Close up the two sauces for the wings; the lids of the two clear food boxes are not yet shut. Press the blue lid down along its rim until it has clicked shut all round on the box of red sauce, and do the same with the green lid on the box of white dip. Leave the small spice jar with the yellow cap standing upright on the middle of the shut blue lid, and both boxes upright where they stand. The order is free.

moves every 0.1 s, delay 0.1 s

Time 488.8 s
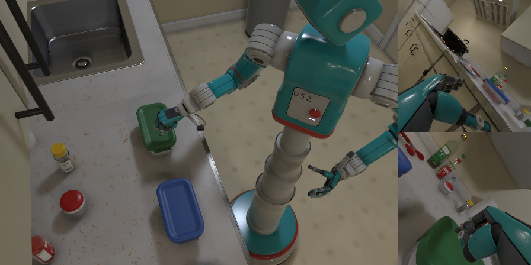C554 R473702396459590486414457472000t514529553i512530582m504529550r494526544l485526539e537693444 L580715366402484511512494599064t510508581i514431582m503430583r492430580l481431568e646682392

R501515500500504500500e502501500
R501516501e502499504
R502516502e504499503
R502515503
R499515502i499501500
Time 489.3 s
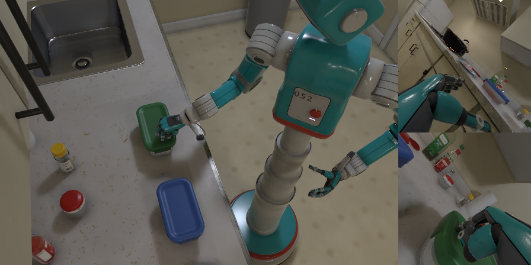C554 R474707396457590488413456477000t514529553i512533583m504529550r494526544l485526539e539693444 L580715366402484511512494599064t510508581i514431582m503430583r492430580l481431568e646682392

Ri500497499
Ri500496499
Ri500495499
R494506501i500495499
R493492500i501494498
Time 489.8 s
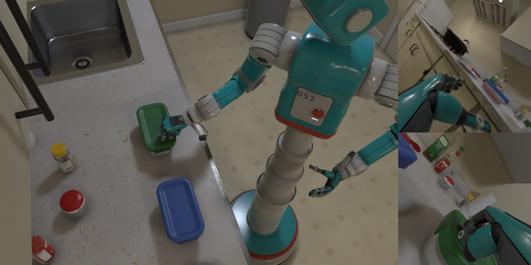C554 R475707396457589488414455477000t514529553i510537584m504529550r494526544l485526539e538693445 L580715366402484511512494599064t510508581i514431582m503430583r492430580l481431568e646683393

R491483506501502498500i501493498
R493480518500504500500i501496498
R495484529501506500500i500499500
R492491536500507500500i500502501
R489497540500507501500i500502501
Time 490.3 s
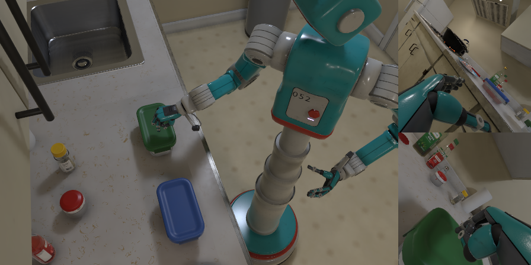C554 R470700405458590492411457483000t514529553i512530582m504529550r494526544l485526539e537690450 L580715365402484511512494599064t510508581i514431582m503430583r492430580l481431568e646682392

R488501541500507501500i500501500
R489505537500507500500
R491510530500507500500
R495514520500505500500
R499516508i499503501
